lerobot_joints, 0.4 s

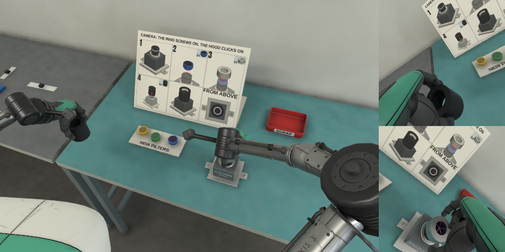R joints -34 133 22 115 62 -45 94, 530 -286 902, 0 0 -100, 95 -32 0, 43, tips 15 7 124, 15 87 126, 7 43 74, -10 40 66, -21 39 59. L joints 98 52 -88 100 66 -64 43, 594 178 972, 0 0 -100, -99 17 0, 49, tips 15 -14 124, 23 -79 126, 6 -77 126, -10 -43 56, -22 -42 51. Torso joints 232. Camera 30 -218 1636, 64 5 -77, 1 -100 -6
{"right_j1.pos": -34.3, "right_j2.pos": 132.8, "right_j3.pos": 21.9, "right_j4.pos": 115.2, "right_j5.pos": 61.9, "right_j6.pos": -44.6, "right_j7.pos": 93.6, "right_grip.pos": 45, "right_thumb_x.pos": 14.9, "right_thumb_y.pos": 6.7, "right_thumb_z.pos": 124.3, "right_index_x.pos": 15.3, "right_index_y.pos": 86.8, "right_index_z.pos": 125.7, "right_middle_x.pos": 6.6, "right_middle_y.pos": 43.4, "right_middle_z.pos": 73.7, "right_ring_x.pos": -9.8, "right_ring_y.pos": 40.3, "right_ring_z.pos": 66.0, "right_little_x.pos": -21.5, "right_little_y.pos": 39.3, "right_little_z.pos": 59.2, "left_j1.pos": 98.2, "left_j2.pos": 52.3, "left_j3.pos": -87.6, "left_j4.pos": 99.9, "left_j5.pos": 66.5, "left_j6.pos": -63.9, "left_j7.pos": 42.9, "left_grip.pos": 51, "left_thumb_x.pos": 14.6, "left_thumb_y.pos": -13.8, "left_thumb_z.pos": 124.1, "left_index_x.pos": 23.3, "left_index_y.pos": -78.8, "left_index_z.pos": 125.9, "left_middle_x.pos": 6.0, "left_middle_y.pos": -77.3, "left_middle_z.pos": 125.7, "left_ring_x.pos": -10.0, "left_ring_y.pos": -43.3, "left_ring_z.pos": 55.7, "left_little_x.pos": -21.9, "left_little_y.pos": -41.6, "left_little_z.pos": 50.8, "t1.pos": 232.2}

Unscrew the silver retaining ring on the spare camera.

{"right_j1.pos": -47.2, "right_j2.pos": 138.3, "right_j3.pos": 37.8, "right_j4.pos": 107.8, "right_j5.pos": 72.0, "right_j6.pos": -73.0, "right_j7.pos": 120.7, "right_grip.pos": 45, "right_thumb_x.pos": 14.9, "right_thumb_y.pos": 6.8, "right_thumb_z.pos": 124.3, "right_index_x.pos": 15.3, "right_index_y.pos": 87.1, "right_index_z.pos": 125.7, "right_middle_x.pos": 6.6, "right_middle_y.pos": 43.4, "right_middle_z.pos": 73.8, "right_ring_x.pos": -9.8, "right_ring_y.pos": 40.2, "right_ring_z.pos": 66.1, "right_little_x.pos": -21.3, "right_little_y.pos": 39.3, "right_little_z.pos": 59.2, "left_j1.pos": 98.2, "left_j2.pos": 52.3, "left_j3.pos": -87.6, "left_j4.pos": 99.8, "left_j5.pos": 66.5, "left_j6.pos": -63.8, "left_j7.pos": 42.9, "left_grip.pos": 36, "left_thumb_x.pos": 17.9, "left_thumb_y.pos": -54.9, "left_thumb_z.pos": 111.0, "left_index_x.pos": 21.0, "left_index_y.pos": -55.9, "left_index_z.pos": 121.5, "left_middle_x.pos": 6.8, "left_middle_y.pos": -57.1, "left_middle_z.pos": 119.3, "left_ring_x.pos": -10.3, "left_ring_y.pos": -42.7, "left_ring_z.pos": 55.8, "left_little_x.pos": -21.5, "left_little_y.pos": -41.6, "left_little_z.pos": 50.7, "t1.pos": 233.1}
